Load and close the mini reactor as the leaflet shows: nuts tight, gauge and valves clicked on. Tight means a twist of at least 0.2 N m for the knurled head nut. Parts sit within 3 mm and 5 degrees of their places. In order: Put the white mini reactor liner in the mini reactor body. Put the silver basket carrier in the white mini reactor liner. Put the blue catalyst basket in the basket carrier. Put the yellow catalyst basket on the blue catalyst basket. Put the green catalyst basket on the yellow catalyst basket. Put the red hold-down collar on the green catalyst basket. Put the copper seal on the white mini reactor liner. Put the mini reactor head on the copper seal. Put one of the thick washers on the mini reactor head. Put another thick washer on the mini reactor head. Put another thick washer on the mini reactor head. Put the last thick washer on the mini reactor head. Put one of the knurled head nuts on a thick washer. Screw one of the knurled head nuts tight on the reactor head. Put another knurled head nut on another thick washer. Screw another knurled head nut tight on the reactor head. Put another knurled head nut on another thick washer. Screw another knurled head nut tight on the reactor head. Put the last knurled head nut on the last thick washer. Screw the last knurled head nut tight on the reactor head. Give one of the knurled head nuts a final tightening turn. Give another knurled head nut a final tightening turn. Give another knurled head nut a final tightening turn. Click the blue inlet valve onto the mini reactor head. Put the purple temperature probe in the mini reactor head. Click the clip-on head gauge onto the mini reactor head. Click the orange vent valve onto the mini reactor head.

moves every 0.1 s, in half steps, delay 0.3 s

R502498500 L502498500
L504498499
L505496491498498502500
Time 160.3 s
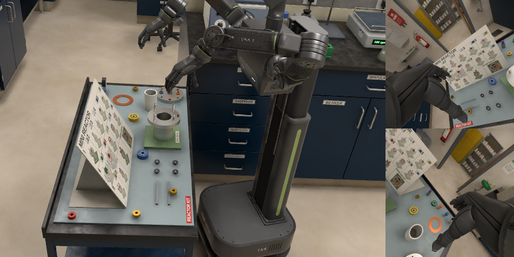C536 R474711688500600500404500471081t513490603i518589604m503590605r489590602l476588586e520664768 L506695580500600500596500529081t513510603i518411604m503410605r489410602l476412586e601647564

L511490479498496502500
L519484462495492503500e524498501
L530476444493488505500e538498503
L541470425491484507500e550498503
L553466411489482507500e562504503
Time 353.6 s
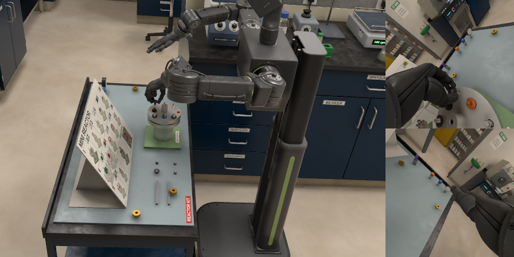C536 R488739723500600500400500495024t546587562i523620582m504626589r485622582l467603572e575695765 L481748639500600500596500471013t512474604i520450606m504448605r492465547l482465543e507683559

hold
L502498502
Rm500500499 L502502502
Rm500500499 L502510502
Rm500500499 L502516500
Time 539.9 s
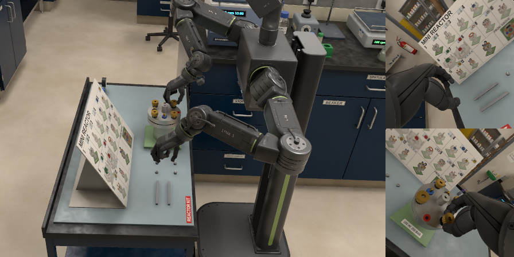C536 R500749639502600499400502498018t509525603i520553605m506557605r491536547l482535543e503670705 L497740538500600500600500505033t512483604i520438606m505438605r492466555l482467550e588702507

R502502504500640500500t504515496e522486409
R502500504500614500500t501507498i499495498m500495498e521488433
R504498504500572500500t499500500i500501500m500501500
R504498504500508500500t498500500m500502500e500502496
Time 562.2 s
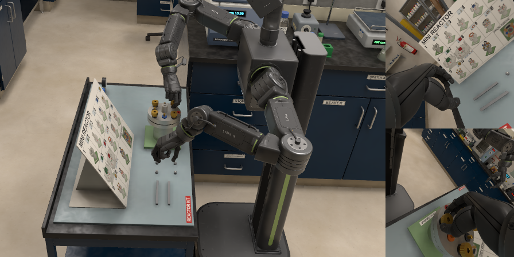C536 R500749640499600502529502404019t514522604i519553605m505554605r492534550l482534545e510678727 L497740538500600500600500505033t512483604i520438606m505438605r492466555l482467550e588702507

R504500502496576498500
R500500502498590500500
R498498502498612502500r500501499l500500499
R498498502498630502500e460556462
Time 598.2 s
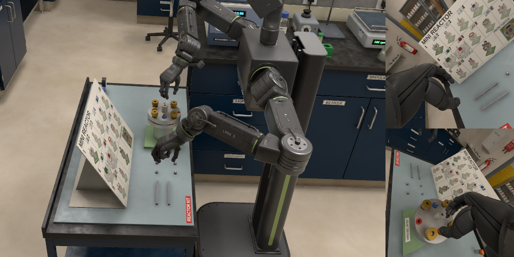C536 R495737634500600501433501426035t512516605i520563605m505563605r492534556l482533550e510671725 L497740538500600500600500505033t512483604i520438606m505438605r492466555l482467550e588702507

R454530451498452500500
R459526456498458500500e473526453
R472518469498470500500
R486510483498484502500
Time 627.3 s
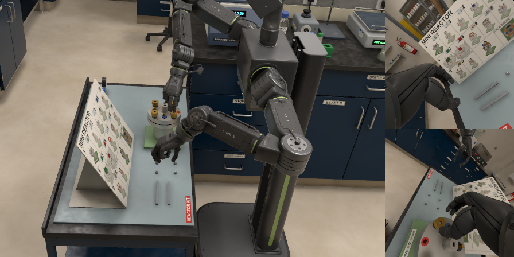C536 R501743621500600500470500404035t513516604i520563605m505563605r491534556l482533550e506667712 L497740538500600500600500505033t512483604i520438606m505438605r492466555l482467550e588702507

Rt500504500i500495500m500495500
Rt500503500i500495500m500495500
Rt500501500i500495500m500495500
Rt499498500i500495500m500494500
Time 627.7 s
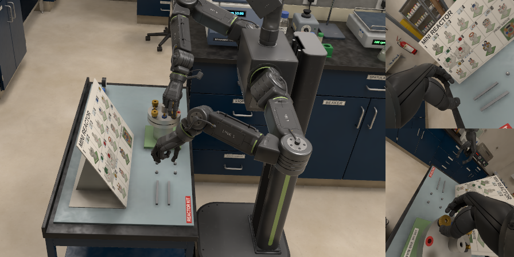C536 R501748621500600500471500404027t513519604i520559605m505559605r491534556l482533550e504672711 L497740538500600500600500505033t512483604i520438606m505438605r492466555l482467550e588702507

R502500502i500495500m500499499
Ri500494500m500500499
Rt501511498i499495498m500494497r500500499
Rt502521495i499492496m500489496r500500497l501500498
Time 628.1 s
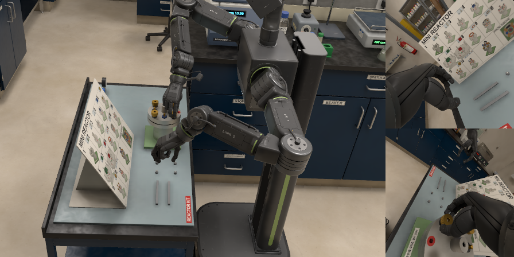C536 R501749621500600500471500404022t513519604i520553605m505554606r491534556l482533550e504673711 L497740538500600500600500505033t512483604i520438606m505438605r492466555l482467550e588702507

Rt502524492i498489495m499487495
Rt501520494i498490496m499489496l501500498
Rt501519494r500500498l501500498
Rm500488495r500500498
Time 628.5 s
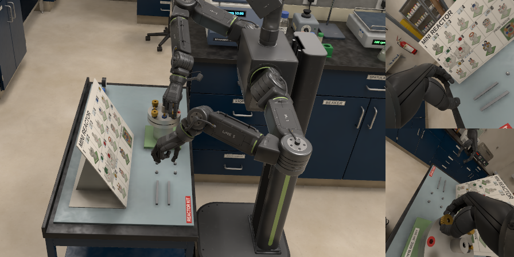C536 R501750621500600500471500404019t513521604i520551605m506553605r491534554l482532549e504673711 L497740538500600500600500505033t512483604i520438606m505438605r492466555l482467550e588702507

R502500504500512500500r500500498l500500498
R500500504500534500500e494520501
R500500502500556500500r500500498l500500498
R500498502498570500500t502521493i499489496m499487494r500500498
R500498502498576500500t502524491i498488495m499485493r500501498l500501498e485530473
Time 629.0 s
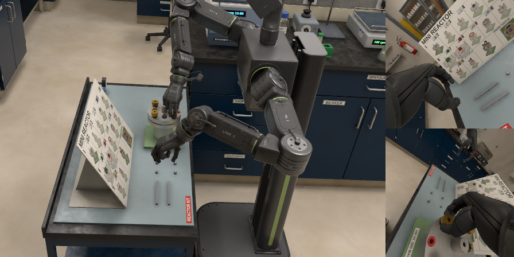C536 R501750621500600500468500405018t513522604i520551605m506553605r492534551l482533546e504673711 L497740538500600500600500505033t512483604i520438606m505438605r492466555l482467550e588702507

R500498504498576500500t503526490i498487495m499484493r500501498
R500498504498564500500m498484492
R502498502498542502500m498483492r500501499l500501499
R502498504
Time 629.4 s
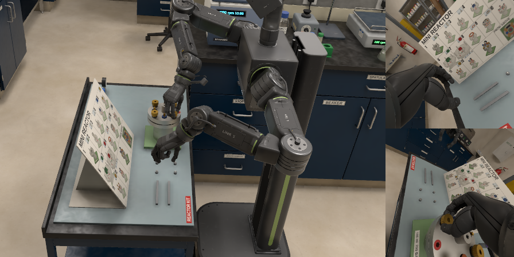C536 R501750621501600500437501423017t512522604i520551605m506553605r492534549l482533544e502678710 L497740538500600500600500505033t512483604i520438606m505438605r492466555l482467550e588702507

R502498504500508500500t503524491i497489496m499485493r500501499
Rt503521493i497491497m497486494l500501500
Rt504524492i497489496m498484493r500501499
Rt504526490i498487495m499483492
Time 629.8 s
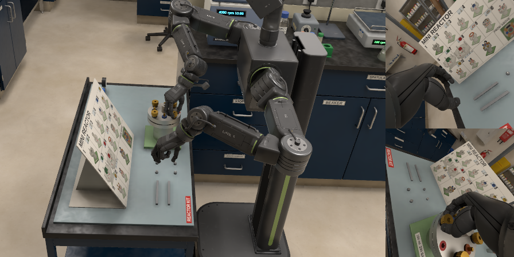C536 R501750621500600500421500439017t512522604i521550605m507553605r492535547l482534543e500680705 L497740538500600500600500505033t512483604i520438606m505438605r492466555l482467550e588702507

R500498504500504500500t505530487i498485493m499481490
R502498504500522500500t506535483i497483492m498479488e497490476
R502498504500546500500t506535482i496483492m499478488e496472448
R502498504500564500500t506537481i495481492m500476488e500452422
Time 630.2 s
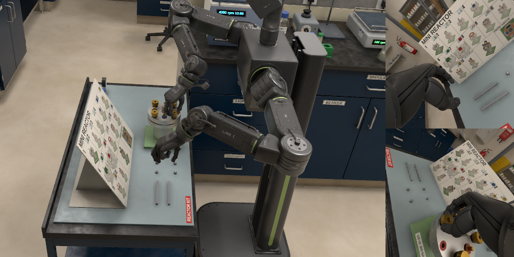C536 R501750621500600500420500440017t512522604i521550605m505553605r492536547l481535543e500680705 L497740538500600500600500505033t512483604i520438606m505438605r492466555l482467550e588702507

R502498504500568500500t506537481i494482492m499476487e503442417
R502498504500552500500
hold
hold
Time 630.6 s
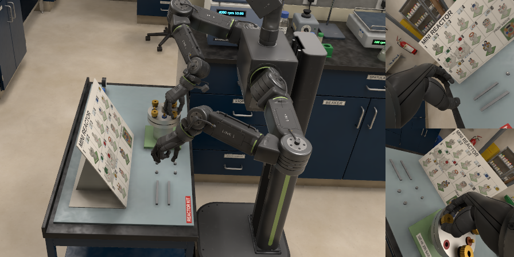C536 R501750621501600499408500460016t512523604i520550605m505554606r492536547l481535543e500677699 L497740538500600500600500505033t512483604i520438606m505438605r492466555l482467550e588702507

hold
hold
Rt510538481m499475486
Rt505521493i496491496m500486494
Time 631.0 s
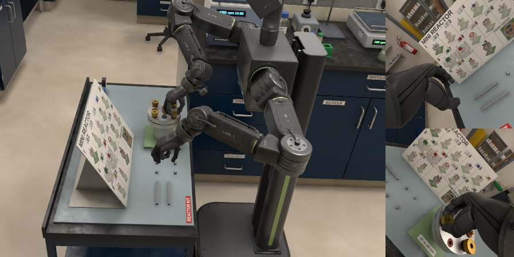C536 R501750620500600499403500477015t510523604i523548605m505554606r492536547l481535543e500672691 L497740538500600500600500505033t512483604i520438606m505438605r492466555l482467550e588702507

Rt499500500i500499500m499500500
Rt500499500i500501500m499501500
Rt500499500i500501500m499501500
Rt500499499i500501499m500501499
Rt500498499i500501499m500501499
Rt501493500i501511499m500507499r500499503l500499503
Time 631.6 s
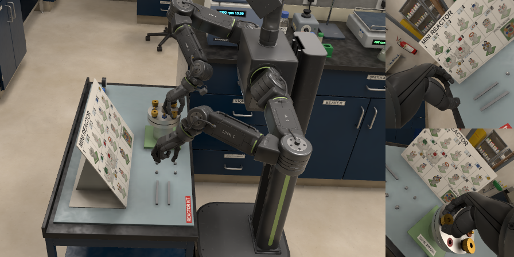C536 R501750621500600500403500477020t510521604i523550605m505556606r492536547l481535543e500672691 L497740538500600500600500505033t512483604i520438606m505438605r492466555l482467550e588702507

Rt502495501i499513500m500507500
Rt502497501i498510501m500504500r500498506l501498505
Rt502500501i497502501r500499503l500500503
Rt501501500m501499500l500500502
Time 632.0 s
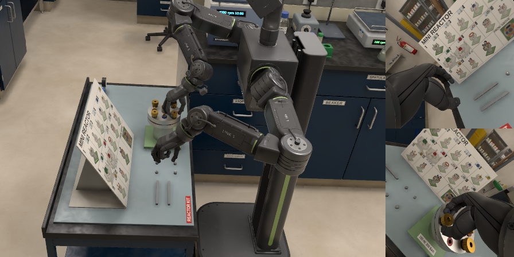C536 R501750621501600500403500477030t510517604i524557605m505561605r492535548l481535544e500672691 L497740538500600500600500505033t512483604i520438606m505438605r492466555l482467550e588702507

Rr500500502l500500501
Ri499499500
Ri499500500l500500501
Rr500500502
Rl501499502
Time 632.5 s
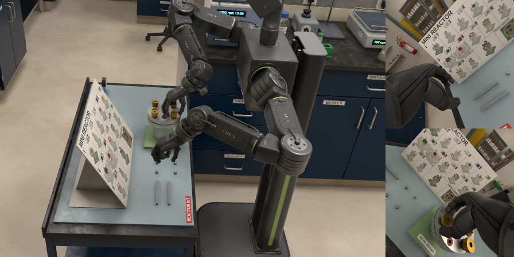C536 R501750621501600500403500477033t512516604i521562606m506562605r492534553l482534548e500672691 L497740538500600500600500505033t512483604i520438606m505438605r492466555l482467550e588702507

Rl501499501
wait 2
R500500502500462500500e505492530
R500500502500424500500
R502498504500392502500e517484581
R502498504500380502500t500502500i500496500m500497500
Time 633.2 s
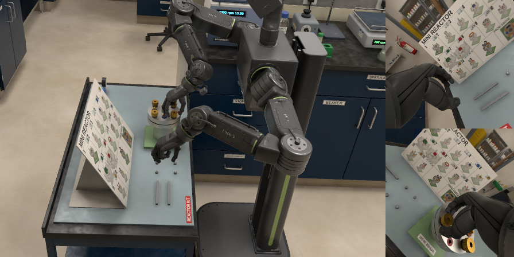C536 R501750621501600500403501476033t512516604i520562606m506562605r492534555l482533550e500672691 L497740538500600500600500505033t512483604i520438606m505438605r492466555l482467550e588702507

R504498504500374502500t500504500i500494500m500495500e524462558
R504498502498378500500t500504500i500494500m500495500
R502496502496412500500t500504500i500494500m500495500
R500494500496450500500t500504500i500494500m500495500
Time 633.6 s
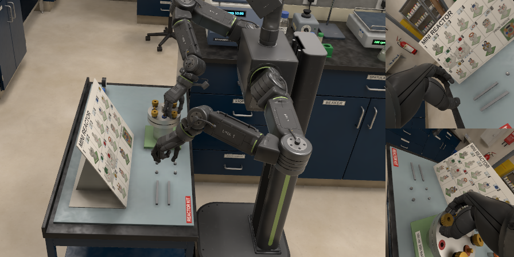C536 R501750621501600501430501429030t512517604i520560606m506560605r492534555l482533550e502670701 L497740538500600500600500505033t512483604i520438606m505438605r492466555l482467550e588702507

R500496502t500504500i500494500m499500500
Rt500499500i500494500
Rt500506498i499496498m500495498
Rt501518495i498491496m500490496r500500498l500500498
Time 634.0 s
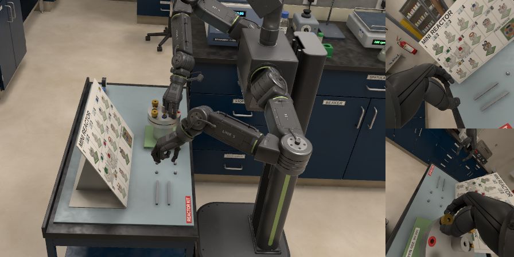C536 R501750621500600501469501405021t513520605i520553606m506555606r492534555l482533550e506662704 L497740538500600500600500505033t512483604i520438606m505438605r492466555l482467550e588702507

Rt501522493i498489495m500489496
Rr500500497l501500498
Rt501521493i498489496m499490496l501500498
Rt501521493r500500498
Rt501522493i498488496m499489496r500500498l500500498
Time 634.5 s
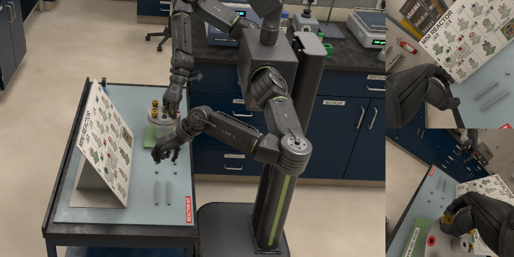C536 R501750621500600500471500404018t514522604i520551605m505554605r492534554l482533548e506662704 L497740538500600500600500505033t512483604i520438606m505438605r492466555l482467550e588702507

Rt501525491i498487495m500488495r500500498l500500498
R500498502500512500500t502528489i498485494m500486494r500500498
R500498502500534500500r500500498l500501498e489532513
R500498502500556500500r499500498
R500498502498570500500r499501498
R500498502498574502500e482538486
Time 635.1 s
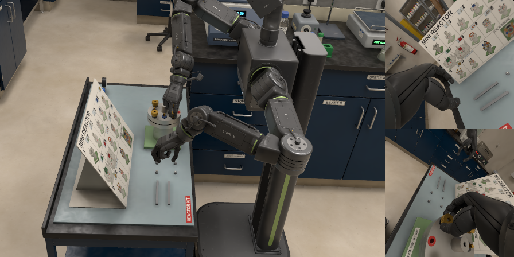C536 R501750621500600500468501405017t514523604i521551605m505553605r492534550l483533545e506662704 L497740538500600500600500505033t512483604i520438606m505438605r492466555l482467550e588702507

R498498502498576502500
R498498504498564502500t507528488i496488495m499484493r500501499l500501499
hold
R498498504500520500500t511528488r500501499
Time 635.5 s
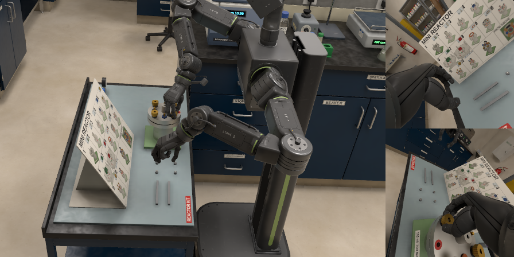C536 R501750621500600500436501423016t509523604i521549605m506555605r491534548l482534544e503669705 L497740538500600500600500505033t512483604i520438606m505438605r492466555l482467550e588702507

R499498506500508500500
hold
Rt512529488m497483492r500501500
hold
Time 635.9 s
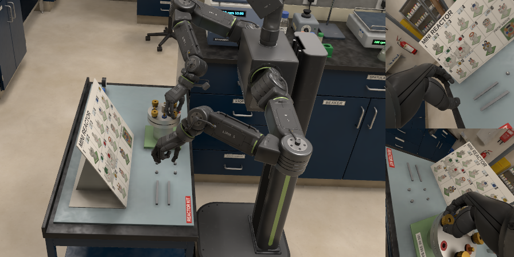C536 R501750620500600500421500439016t507523604i520549605m508555606r492535547l482535543e501672701 L497740538500600500600500505033t512483604i520438606m505438605r492466555l482467550e588702506

R498498504500504500500t513533485i497486494m497481490
R498498504502524500500t513537481i496483492m497479488
R498498504502546500500t513538480m497478488e493500458
R499498506502564500500e495492438
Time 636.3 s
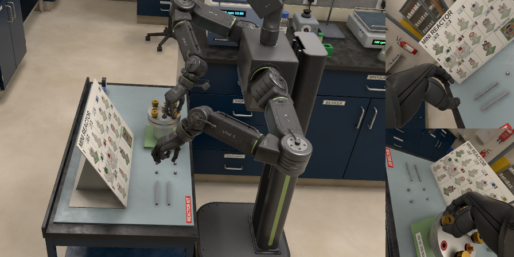C536 R501750621500600499420500440016t509523604i520549605m507555606r492536547l482535543e501672701 L497740538500600500600500505033t512483604i520438606m505438605r492466555l482467550e588702506

R499498508500570500500t513538479m498479489e500476430
R497498510500554502500e504474441
Rt502533482i501482491m500481490
Rt495508496
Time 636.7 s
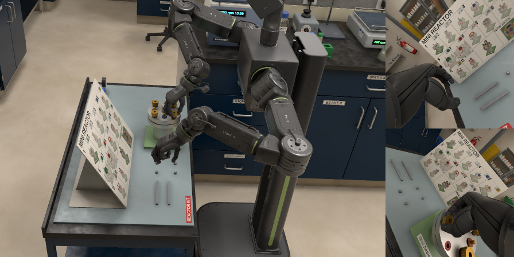C536 R501750620500600500409500460017t511523604i515550605m504554605r492536547l482535543e501672696 L497740537500600500600500505033t512483604i520438606m505438605r492466555l482467550e588702506

R512496515t493507498i499484493m499483492
Rt491509496
Rt490511495m501483492
Ri495482491m499482490
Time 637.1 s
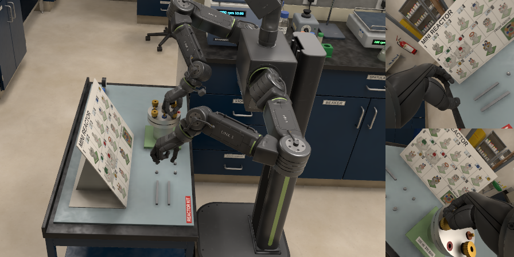C536 R499750620499600499403499477000t528548594i521545603m502547603r492536547l482535543e501669690 L496740538500600500600500505033t512483604i520438606m505438605r492466555l482467550e588702506

Ri495481491
Rt492511493i495479490m498481489
Rt496506496i496483492m498484491l500500501
Rt493491505i498496497m499496497r500500502
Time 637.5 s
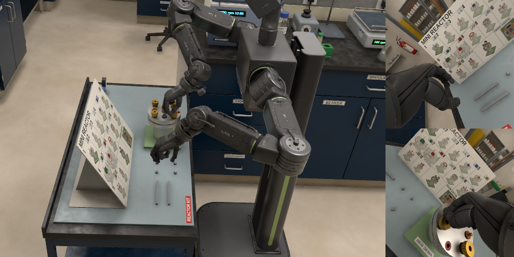C536 R499750621499600500402499478000t527550594i519546605m506547604r492536547l482535543e501669689 L496740538500600500600500505033t512483604i520438606m505438605r492466555l482467550e588702507

Rt489473510i499512499m500510500r500498504l501499504
Rt489466510i499518500m500515501r500498507l501498506
Rt491467508i500515500m500514500
Rt488464507i500508500m500508500r500499504
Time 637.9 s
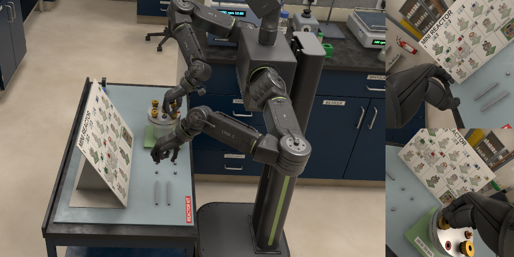C536 R499749621499600500402499478000t527547596i520548605m505548605r492536548l482535544e501669689 L497740538500600500600500505033t512483604i520438606m505438605r492466555l482467550e589703507

Rt486467504i499502500m500502500r500500502l500500501
Rt491491500i500499500r500500501l500500501
Rt497504500i500499501
Rt501509500m500499500
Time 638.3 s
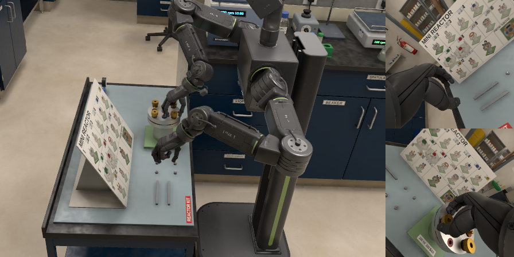C536 R501750621499600500402499478038t517514605i520564604m505563605r492534555l482533549e501669689 L497740538500600500600500505033t512483604i520438606m505438605r492466555l482467550e588702507

hold
Rt501504499i500499500
Rt500502500
hold
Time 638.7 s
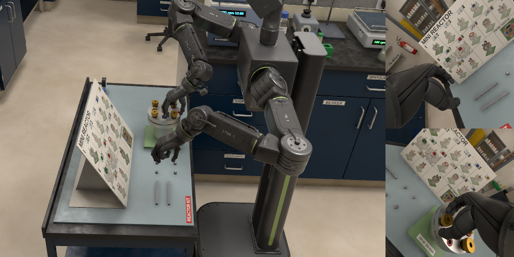C536 R501750621499600500403500478037t512513605i520563605m505562605r492534555l482533550e501669689 L497740538500600500600500505033t512483604i520438606m505438605r492466555l482467550e588702507

hold
Rm500501501
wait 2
R502500502500462498500
R502500502500424498500e507492566
R502500502500392500500m500502500
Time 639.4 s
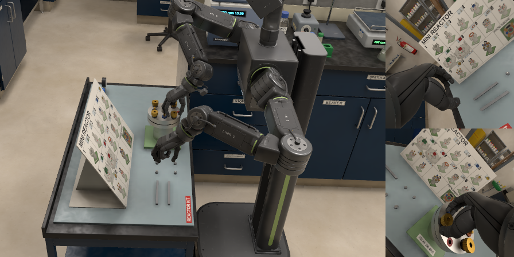C536 R501750621499600500403500477033t512516605i520563605m505562606r492534555l482533550e501669689 L497740538500600500600500505033t512483604i520438606m505438605r492466555l482467550e588702507

R502498504500378500500t500504500i500497500m500497500e521474580
R504498504498374500500t500506500i500495500m500494500
R504496504498378500500t500506500i500495500e532436519
R502494502496412500500t500506500i500495500m500494500
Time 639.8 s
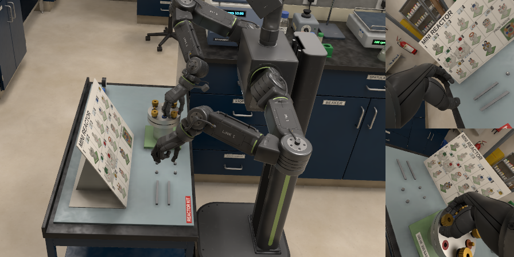C536 R501750621501600501418501442034t512516605i520562605m505563606r492534555l482533550e502668696 L497740538500600500600500505033t512483604i520438606m505438605r492466555l482467550e588702507

R500494502496450500500t500500499i500495500m500498499
Ri500495500m500499499
Rt500500499i500495500
Ri500495500
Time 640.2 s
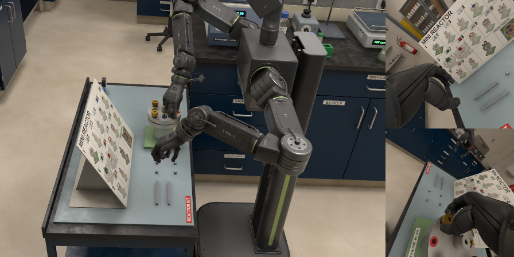C536 R501750621500600501466501406023t513521605i520556605m505556606r492534555l482533550e506661702 L497740538500600500600500505033t512483604i520438606m505438605r492466555l482467550e588702507

Rt500506499i500497499m500497499
Rt501513497i499494498m500494498r500500498l500500498
Rt501514497m500494498
Rt501516496i499492497m500493498r500500497l501500498
Rt502518495i498491497m499492497l501501498
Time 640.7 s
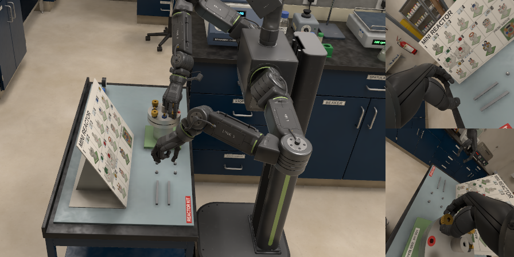C536 R501750621500600500470500404020t513521604i520552606m505555605r492534555l482533550e507659702 L497740538500600500600500505033t512483604i520438606m505438605r492466555l482467550e588702507

Rt502519494i498490496m499491496r500500498
Rt502521493i498489496m499489496r500500498l500500498
R500498502500512500500t503528489i498485494m500486494r500500498l500500498
R500498502500534500500t504533485i497483493m500483493r500500498
R500498502500556500500t505537482i496481492m499482491r500500498l500500498
R500498502500568500500t505533485i497483493m498483492r500500498
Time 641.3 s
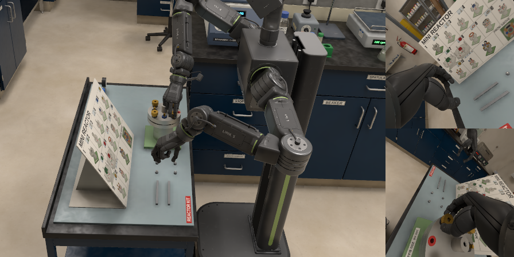C536 R501750621500600500470500404018t513522604i520551605m505555605r492534551l483534546e507659702 L497740538500600500600500505033t512483604i520438606m505438605r492466555l482467550e588702507

R496498502500574502500t508536482i499481492m499481491r500501498l500501499e481540490
R492498505498578502500t512538480i500481491m501479490l500501499
R494496505498566502500
Rt515538480r499501499l500501499
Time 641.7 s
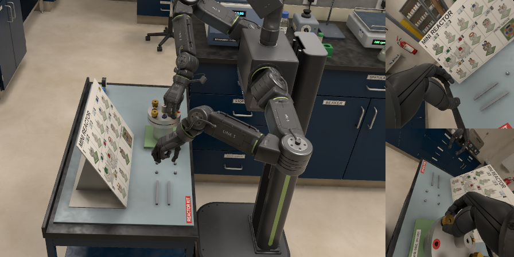C536 R502750620501600501450501414017t507523604i517550605m503555605r492534549l482533544e505665704 L497740538500600500600500505033t512483604i520438606m505438605r492466555l482467550e588702507

R495496507500522502500t518538480i498483492m496478489
R495496509
Rt520538479i498485493m496477488r500501500
Rt519538479m501479488
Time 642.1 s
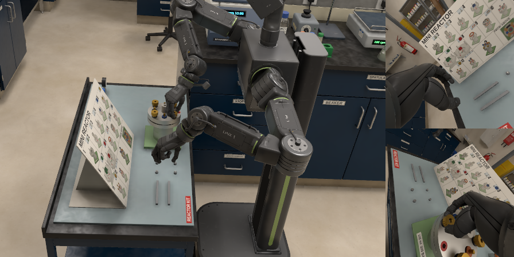C536 R502750620501600500423500437015t502524603i518548604m510555605r492535548l482535543e502670701 L497740538500600500600500505033t512483604i520438606m505438605r492466555l482467550e588702506

Rt515530487i495487494m501484492
Rt503510497i495495498m500495498
Rt497499500i497501500m500501501r500499500
Rt498499500i498501500m500502501
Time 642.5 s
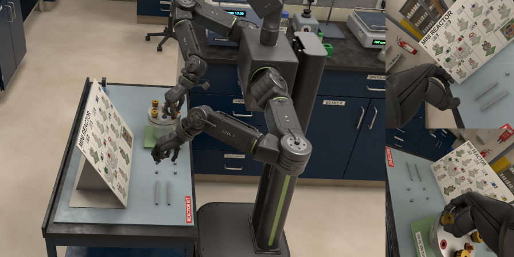C536 R501750621500600500420500439013t507525603i525547604m503554605r491536547l482535543e502670700 L497740538500600500600500505033t512483604i520438606m505438605r492466555l482467550e588702507

Rt499499500i499502500m500502500
Rt500499500i499502500m500503500
Rt501496500i499506500m500505500r500500501l500499501
Rt505493500i498511499m501507499r500498502
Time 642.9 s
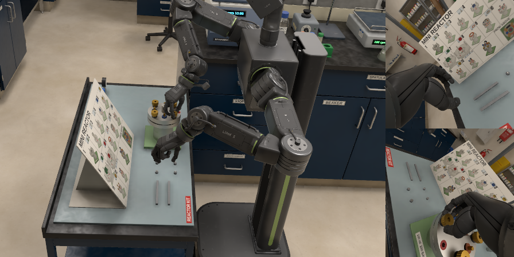C536 R501750621500600500420500440018t504522604i523549605m502556606r492535547l482535543e502670700 L497740538500600500600500505033t512483604i520438606m505438605r492466555l482467550e588702507

Rt506495501i498511500m502504500r500499505l500499503
Rt506498501i498506501m502501500
Ri499501501r500500503l501499505
Rt502501500r500500502l500500503
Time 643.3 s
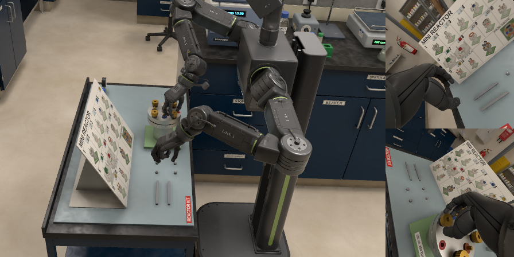C536 R501750621500600500420500440029t506518604i522557605m503561606r492534548l482534543e502669700 L497740538500600500600500505033t512483604i520438606m505438605r492466555l482467550e588702507

Rr500500502l500500502
Rl500500501
Rr500500502l501499502
Rl500500501
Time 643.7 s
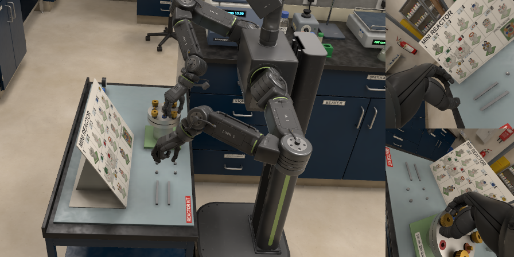C536 R501750621500600500420500440034t512516605i520562606m505562606r492534553l482533548e502669700 L497740538500600500600500505033t512483604i520438606m505438605r492466555l482467550e588702507

Rl500500501
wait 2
R502500502500464500500e508486517
R502500502500426500500t501503500i500496500m501496500
R504502504500396498500t501505500i500494500m501494500
R504500504500390498500i500494500m500494500e530432499
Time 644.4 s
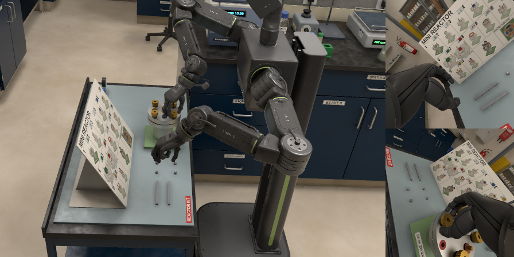C536 R501750621500600500421500439033t512516604i520562606m505562606r492534555l482533550e502669700 L497740538500600500600500505033t512483604i520438606m505438605r492466555l482467550e588702507

R502496502498418500500t500504500i500493500m500494500
R500494500t500504500i500493499m500499499
Rt500504500i500493500
Rt499500500i499494500
